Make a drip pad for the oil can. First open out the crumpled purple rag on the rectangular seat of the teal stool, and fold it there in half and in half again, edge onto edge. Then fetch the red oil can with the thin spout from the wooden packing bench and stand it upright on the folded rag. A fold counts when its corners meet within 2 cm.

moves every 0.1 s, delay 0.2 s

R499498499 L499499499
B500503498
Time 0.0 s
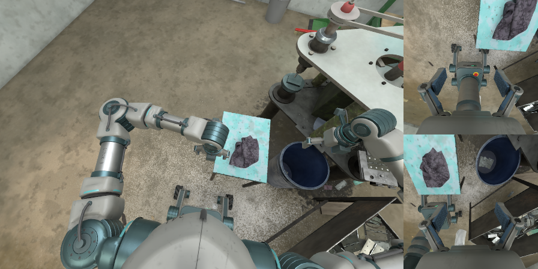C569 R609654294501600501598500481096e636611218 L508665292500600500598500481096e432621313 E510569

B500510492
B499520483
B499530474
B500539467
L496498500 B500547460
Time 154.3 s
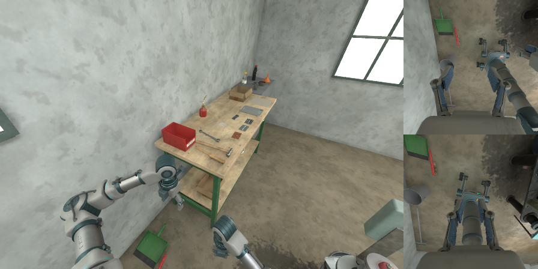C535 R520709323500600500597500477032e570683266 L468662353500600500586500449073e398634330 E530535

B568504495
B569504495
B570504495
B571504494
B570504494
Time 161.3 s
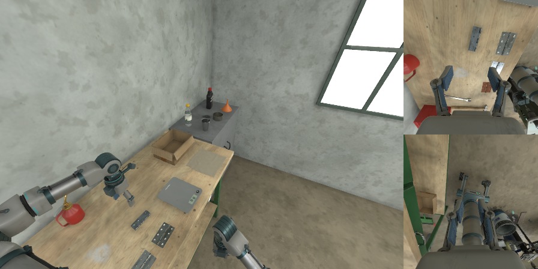C535 R520709323500600500597500477032e570683266 L413662357500600500592500461073e373603288 E530535

L450498502501496501500
L450498502501496501500
L449498501500496501500
L450499501500497501500
L452499502500497501500
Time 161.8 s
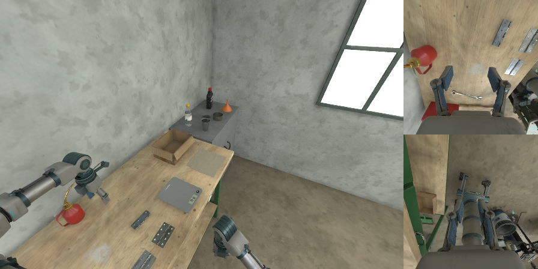C535 R520709323500600500597500477032e570683266 L385662359501600500595499468073e372600280 E530535

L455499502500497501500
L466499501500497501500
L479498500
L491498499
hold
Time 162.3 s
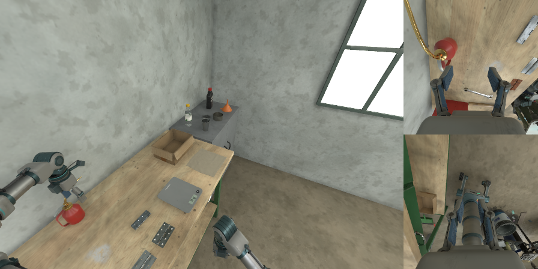C535 R520709323500600500597500477032e570683266 L361662361501600500596499473073e372601282 E530535

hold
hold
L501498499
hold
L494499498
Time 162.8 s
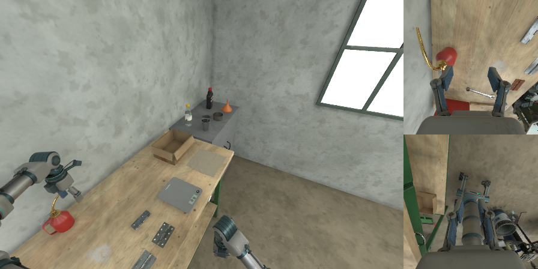C535 R521709323500600500597500477032e570683265 L358662361500600500596500474073e372601282 E530535

L481499495
L469500493500501501497
L461501492
L459501491500501501495
L459503491
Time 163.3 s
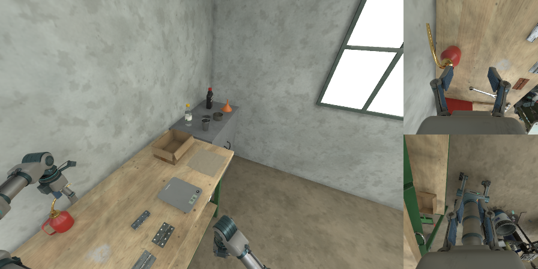C535 R520709323500600500597500477032e570683266 L350662360500600500596500473073e372602283 E530535

L466508492500501501500
L478515494
L489520497
L497522498
L501523498
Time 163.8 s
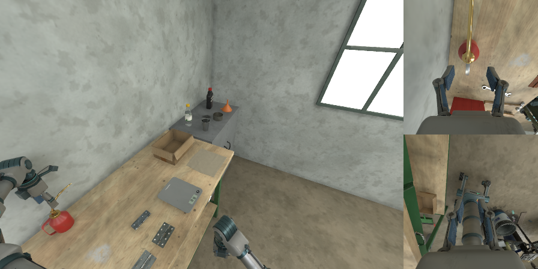C535 R521709323500600500597500477032e571683266 L332667357500600500596500472068e373607288 E530535

L501524498
L500523498501501500500
L501522498
L501516498
L501507498
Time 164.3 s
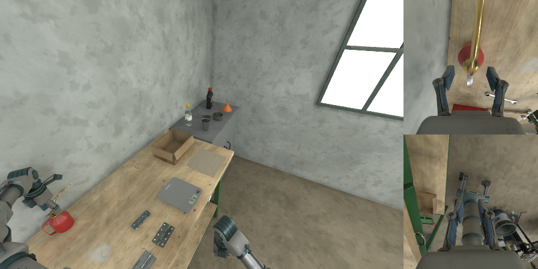C535 R521709323500600500597500477032e571683265 L330681357500600500596500471068e373611290 E530535

hold
hold
hold
hold
L501498498500500500460
L501498498500500500460
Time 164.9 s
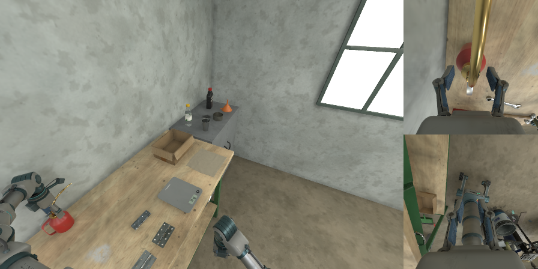C535 R521709323500600500597500477032e571683265 L330686357500600500596500471068e373613290 E530535

L501498498500500500460
L502498498500500500460
L501498499500499500490
L501498499500500500490
L501498498500500500490
